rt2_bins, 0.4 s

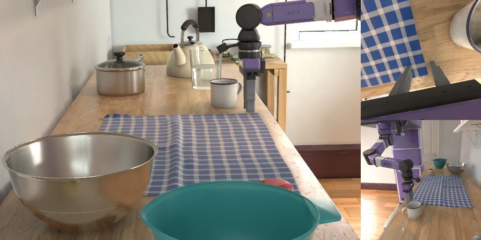R 772 372 25, -3 0 -100, 100 0 -3, 44. Camera -946 603 424, 97 -2 -25, -2 -100 -2

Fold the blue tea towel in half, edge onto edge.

0 129 132 118 128 128 128 154
